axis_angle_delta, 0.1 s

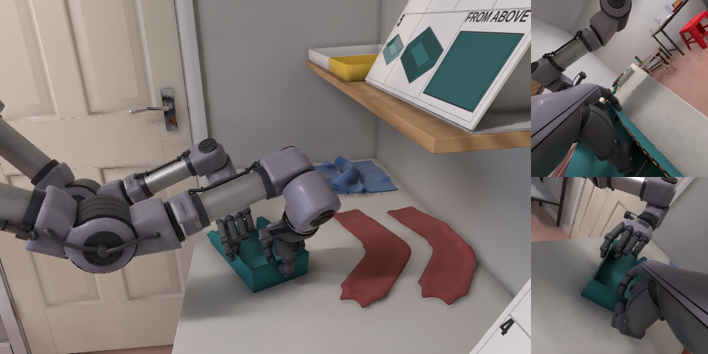R 620 -113 27, -1 4 -100, -9 100 4, 0, tips 16 37 106, 22 59 108, 5 45 63, -12 43 56, -28 40 51. L 554 -10 22, 11 -46 -88, 19 88 -43, 37, tips 16 -12 115, 24 -85 119, 5 -44 74, -11 -40 66, -27 -37 59. Base. Camera 413 -789 490, 25 90 -35, 95 -29 -6

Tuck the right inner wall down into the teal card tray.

right position: 0.0 -0.3 -1.3; rotation: -0.98 0.02 0.22 0.4; thumb: 0.2 1.2 -0.6; index: -0.1 -1.6 -0.8; middle: 0.0 0.0 0.1; ring: 0.0 0.0 0.0; little: 0.0 -0.1 0.0
left position: -0.3 0.2 -1.0; rotation: -0.52 0.44 0.73 1.5; gripper: 5.2; thumb: 0.4 1.5 0.1; index: 0.0 0.0 0.0; middle: 0.0 0.0 0.0; ring: 0.0 -0.1 0.0; little: 0.0 0.0 0.0
base: 0.0 0.0 0.0
